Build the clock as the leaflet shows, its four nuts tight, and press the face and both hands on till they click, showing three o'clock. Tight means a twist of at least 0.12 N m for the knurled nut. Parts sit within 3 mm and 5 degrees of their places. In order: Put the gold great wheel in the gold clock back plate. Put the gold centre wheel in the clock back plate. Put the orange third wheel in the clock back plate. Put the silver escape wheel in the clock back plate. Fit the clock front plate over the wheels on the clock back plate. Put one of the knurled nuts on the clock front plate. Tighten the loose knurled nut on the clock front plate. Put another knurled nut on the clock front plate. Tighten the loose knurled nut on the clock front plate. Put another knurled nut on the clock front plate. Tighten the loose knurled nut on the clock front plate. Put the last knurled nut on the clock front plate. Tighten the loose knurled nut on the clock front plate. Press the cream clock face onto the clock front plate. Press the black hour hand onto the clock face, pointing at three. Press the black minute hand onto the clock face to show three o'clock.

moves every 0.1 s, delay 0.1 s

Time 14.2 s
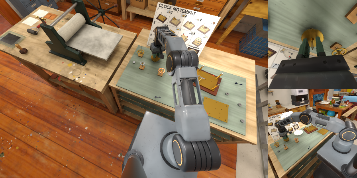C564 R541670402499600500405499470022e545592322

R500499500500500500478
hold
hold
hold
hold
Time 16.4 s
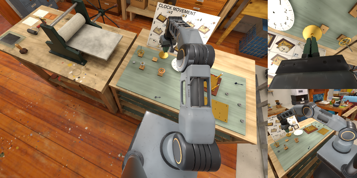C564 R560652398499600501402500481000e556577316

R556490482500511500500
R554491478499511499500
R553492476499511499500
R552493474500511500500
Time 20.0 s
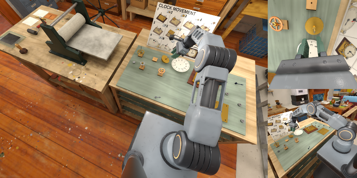C564 R567661395460592506516500599026e566582317

R496501501500502501500
hold
hold
R500506503501500499500
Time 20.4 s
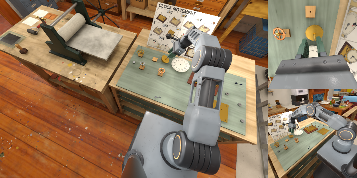C564 R564661396459591507520501598026e566582317

R500512506
R497515505501500499500
R495514503
R493514501
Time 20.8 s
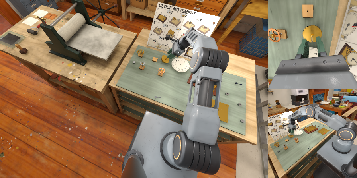C564 R563666398460591508520500598026e565586318

R494514501
R497509501
R499502501
hold
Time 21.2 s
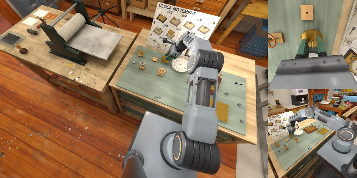C564 R561671398460591508520500598026e565589319

R500499500500500500474
hold
hold
hold
hold
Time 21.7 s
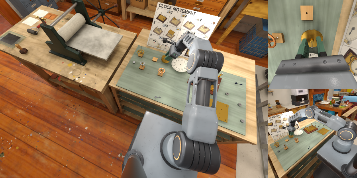C564 R561671398460591508520500598017e565588319

hold
hold
hold
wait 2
R500493500
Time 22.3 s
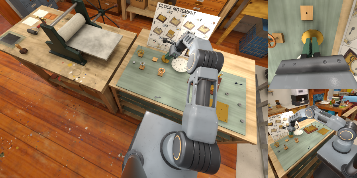C564 R561671398460591508520500598005e565588319

R500486500
R501481499
R504480498
R516479495500501498500
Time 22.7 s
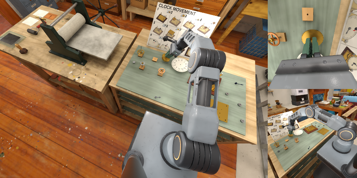C564 R562665398460591508520499598005e565584318

R530479490499503496500
R542478485499504494500
R549479480499504493500
R551480476499504493500
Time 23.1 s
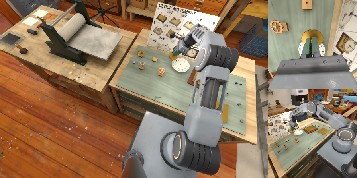C564 R576655393467594509524499597005e570575312

R552481473498504492500
R551483471497504492500
R550484468497504492500
R548486465497504492500
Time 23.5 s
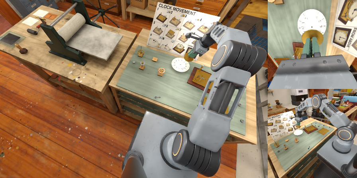C564 R599648381479597508530499595005e577566304

R547488463497504492500
R546493461497504492500
R545498459496504493500
R542509460496504493500
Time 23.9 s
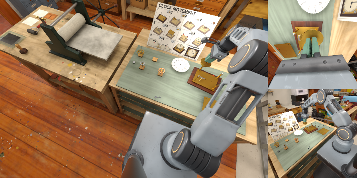C564 R619644364491599505536499593005e582560295

R537521464496504493500
R525533475497503495500
R514538487
R506531495499500499500
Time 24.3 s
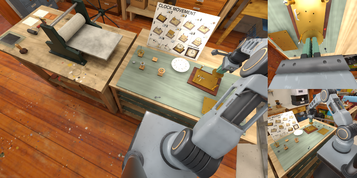C564 R633654351499600500541500591005e588562294

R502520498
R500509500
hold
hold
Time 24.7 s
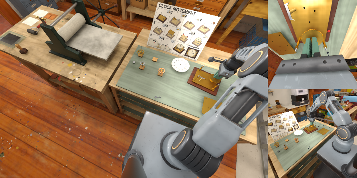C564 R634662350500600500540500591005e589565295

hold
R500505500499500500500
R500511500497500500500
R500511500
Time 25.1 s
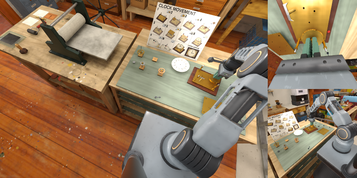C564 R634664350499600498541502591005e590567297

R500508500
R500509500
R500512500
hold
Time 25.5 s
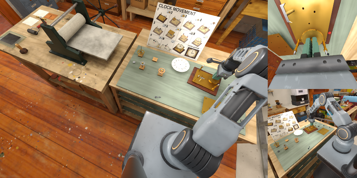C564 R635665351500600497540503591005e591568298

hold
hold
R500504500
R499499500
R499498500502500500500
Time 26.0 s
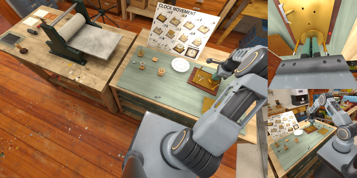C564 R634666350500600497540503591005e590568297

R499498500504500499500
R500501500
R500504501501500500500
R500506500
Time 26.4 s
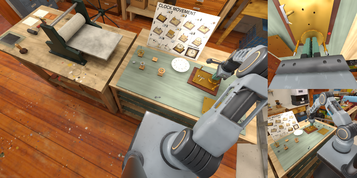C564 R634666351500600501540499591005e590567297

R500506500
hold
R500501500
hold
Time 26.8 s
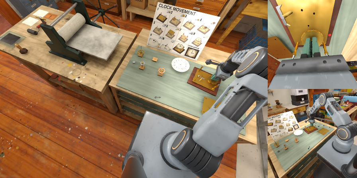C564 R634668351500600501540499591005e590568297

hold
R500501500500500500514
R500501500500500500508
hold
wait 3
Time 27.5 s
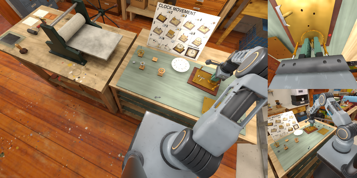C564 R634668351500600501540499591013e590568297

R500496500
R500489500
R499482501
R498478502500499500500
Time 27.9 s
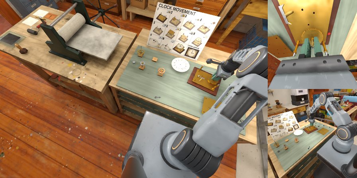C564 R634664351500600501540499591013e589566296

R493479511501494500509
R485485527501486499500
R476490540501479498500
R469493545501476498500
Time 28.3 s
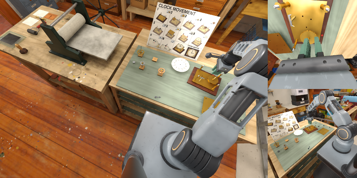C564 R627657361502600502522497598022e585565299

R465494546502475498500
R462495545502474498500
R459496542502474498500
R457496540502475498500
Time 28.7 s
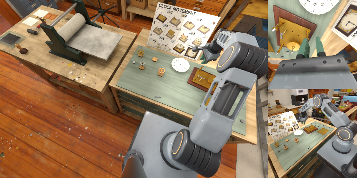C564 R611654381503600506482495598022e577570307

R455497537502476498500
R453497535502476498500
R451497532503476498500
R449497530503476498500
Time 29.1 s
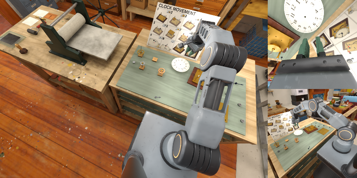C564 R590653397504599510447493585022e567576314

R448497527502476498500
R447497524502476498500
R446498521502477497500
R444498519502477497500
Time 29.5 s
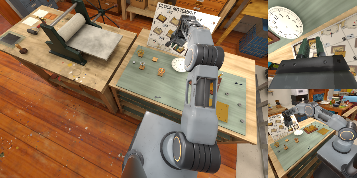C564 R569652407503599514423494563022e559581318

R443498516503477498500
R443499513503477498500
R442499510502477498500
R441499507502477498500
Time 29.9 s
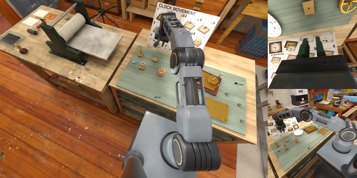C564 R540651414501598518404496528022e544589321

R444500504503478498500
R448501501503480498500
R457503500502484498500
R469507499501489499500
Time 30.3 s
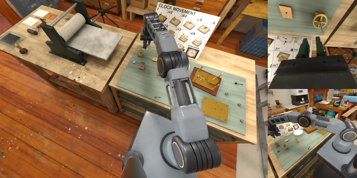C564 R518651415499598522400499498022e534594321

R482506500501493500500
R493503500
hold
hold
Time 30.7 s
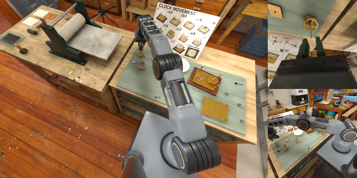C564 R513653415498597523400499492022e532596321

hold
R501509500
R502519500500500499500
R502525500
R500524500
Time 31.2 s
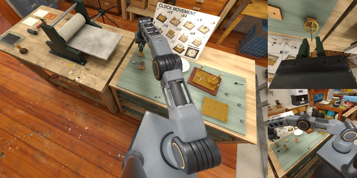C564 R513659415498597523400500492022e532599321

R500522500
R500519500
R500511500
hold
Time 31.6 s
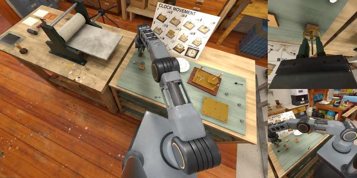C564 R513668414498597522400500492022e532603322

hold
R500500500500500500478
hold
hold
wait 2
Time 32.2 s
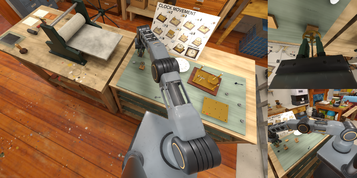C564 R513668415498597523400500492015e532603322

hold
hold
hold
R501498500
R501492500
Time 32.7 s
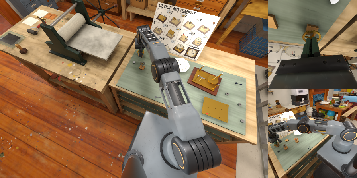C564 R513668415498597523400500492005e532603322

R500484500
R500481500
R500483500
R500490500
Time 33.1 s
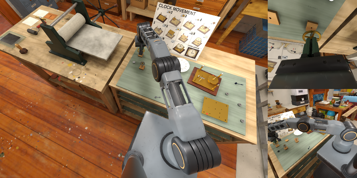C564 R513662415498597523400500492005e532599321

hold
R500500500
hold
hold
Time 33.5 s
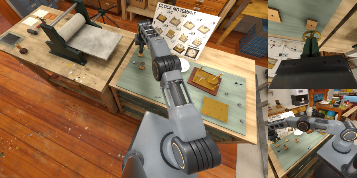C564 R513660415498597523400500492005e532599321

R509498501500502500500
R520496501500504500500
R534494501500505500500
R545494501500507500500
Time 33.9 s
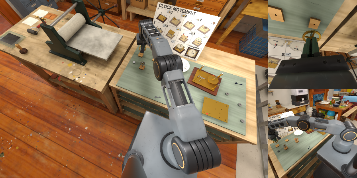C564 R519659415499597523400500496005e536595321

R553494499500509500500
R557493496500510500500
R559492492499510500500
R559493489499510500500
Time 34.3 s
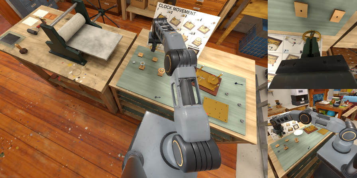C564 R543656414502597523400500509005e547586320

R558494486500510500500
R557494483500510500500
R556494479500510500500
R554495476500511499500
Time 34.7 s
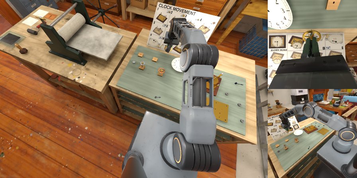C564 R569653407505598522403500525005e558576316

R553495472500511499500
R551496469499510500500
R549497466499510500500
R547497464500511500500
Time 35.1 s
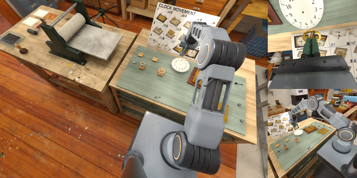C564 R592652394509598520408500540005e568567308

R545498461500511500500
R543499458500511500500
R539500455500511500500
R536501454499510500500
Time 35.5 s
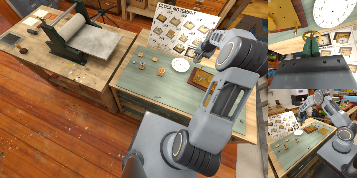C564 R612651377512597519416499555005e575559299

R531505455499510500500
R525508459499509500500
R517512470500506499500
R510514482500504500500
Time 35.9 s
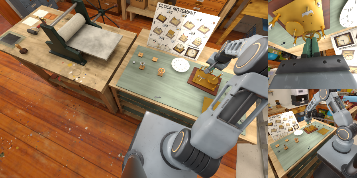C564 R624654358514598517425500566005e580555292

R504509492
hold
hold
hold
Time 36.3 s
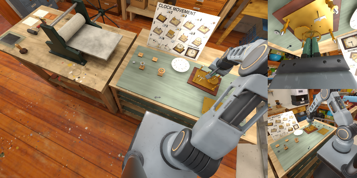C564 R626657354514598516426499568005e581555292

hold
hold
R500508501
R500516501
R500517501
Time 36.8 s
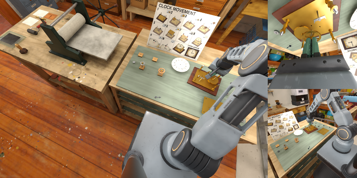C564 R626658355514598517426499568005e581556292

R500512500
R500509499
R500508500
R500505500
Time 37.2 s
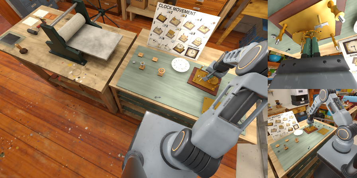C564 R626665355514598516426499568005e583560295

hold
hold
R500501500500500500515
R500501500500500500508
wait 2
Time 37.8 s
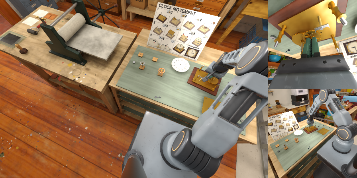C564 R626666355515597517426499568005e583560295

hold
hold
R500496500
R500491500
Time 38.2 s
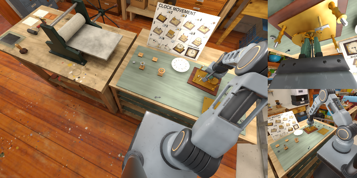C564 R626666355515598517426499568013e583559295

R500484500
R500478500
R500475500
R500475500
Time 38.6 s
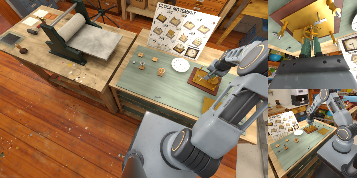C564 R626658355515598517426499568013e580555291

R490479505499498500509
R473488513498494501500
R457497519497490502500
R449503521496488503500
